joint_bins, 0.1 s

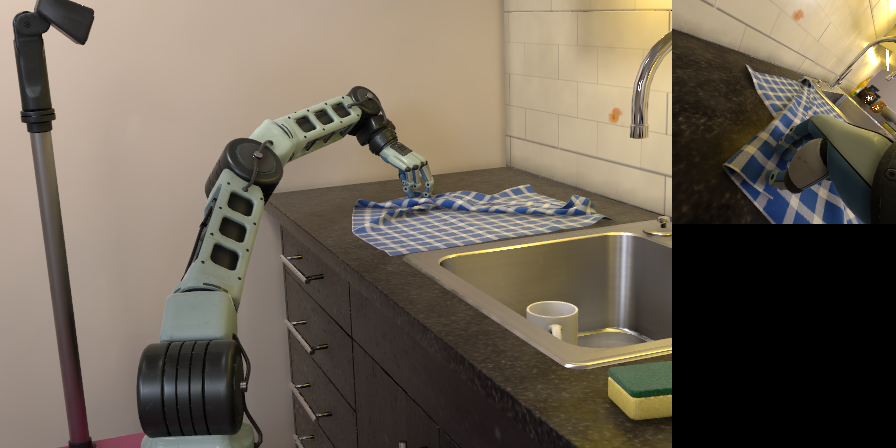R joints -71 60 -59 40 7 90 94, 835 508 925, 16 2 -99, 55 -83 8, 22, tips 14 22 105, 20 56 106, 5 57 105, -8 34 55, -18 33 50. Camera 120 -1283 1328, 28 93 -23, 95 -30 -6

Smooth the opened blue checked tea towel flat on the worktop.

128 129 128 127 128 129 128 40 128 129 128 128 127 128 128 127 128 128 128 128 128 128 128
